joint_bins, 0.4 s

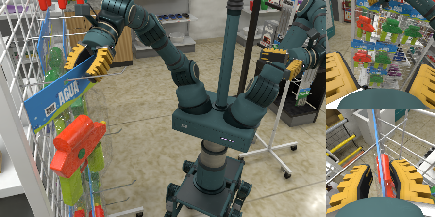R joints -7 37 28 43 128 -53 17, 761 -123 1514, 86 9 -50, 10 -99 0, 30. L joints 6 -31 -11 130 68 59 79, 358 220 1446, 67 -74 -7, -74 -67 5, 87. Torso joints 197. Camera 1163 294 1789, -73 -39 -56, -47 88 0

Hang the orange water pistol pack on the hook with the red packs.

128 128 128 128 128 128 128 1 128 128 128 128 128 128 128 254 128
